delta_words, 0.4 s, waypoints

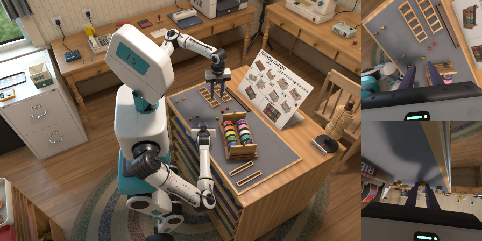R 62 1178 1008, 3 50 87, -100 0 3, 23. L 142 1017 1077, 0 100 0, 100 0 8, 40. Base. Camera 1212, -4 75 66, 100 6 0

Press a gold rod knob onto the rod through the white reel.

R up 17 tipaway 0 close 23 L tipaway 0 B500500500
